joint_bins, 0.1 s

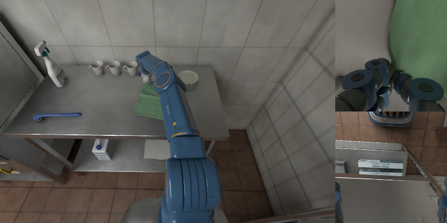R joints -42 35 -15 116 -14 41 -50, 379 11 1101, 0 0 -100, 0 100 0, 115, tips 0 -72 116, 15 70 117, -15 70 117. L joints 94 68 -54 33 67 54 -26, -162 855 962, -7 35 -93, 15 -92 -36, 0, tips 0 8 117, 16 -9 120, -16 -10 120. Torso joints 310. Camera -21 76 1638, -1 62 -79, 100 1 0

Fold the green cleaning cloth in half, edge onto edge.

128 128 128 128 128 128 128 255 128 128 128 128 128 128 128 128 128 131 131 129 122 129 126 130 0 128 128 128 128 128 128 128 128 128 128
